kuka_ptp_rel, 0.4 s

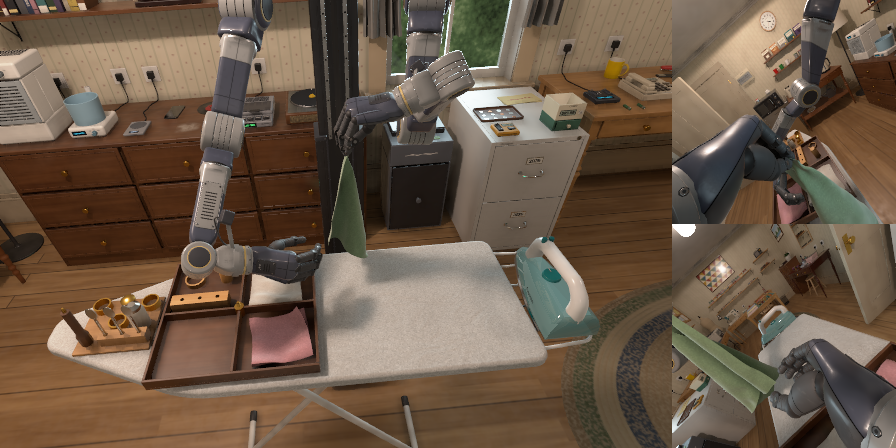R joints 20 45 -29 16 88 -100 -42, 456 -115 1042, -73 62 -29, 66 74 -9, 28, tips 15 25 124, 21 68 125, 4 68 125, -12 69 122, -28 71 109. L joints -14 26 10 103 64 -109 -52, 381 -16 1246, -8 -43 -90, 3 90 -43, 0, tips 13 -42 124, 22 -48 125, 4 -49 126, -13 -47 122, -28 -49 109. Torso joints 838. Base. Camera 1123 -77 1649, -77 3 -64, 8 100 -5

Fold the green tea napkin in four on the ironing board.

R: PTP_REL {A1 -2.04, A2 -0.19, A3 -0.06, A4 -0.96, A5 -0.27, A6 0.61, A7 4.08}
R: GRIP(27.9)
